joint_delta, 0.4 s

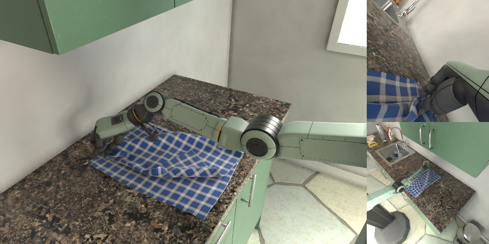R joints -92 68 31 37 -51 -62, -69 889 30, -7 42 -91, -73 60 33, 0, tips 20 47 149, 29 66 151, 5 64 150, -16 61 146. Torso joints 503. Camera -571 223 681, 68 46 -57, 54 -84 -3

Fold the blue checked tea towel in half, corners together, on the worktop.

R500500500500500500511t500493500i498506498m500508501r500510500
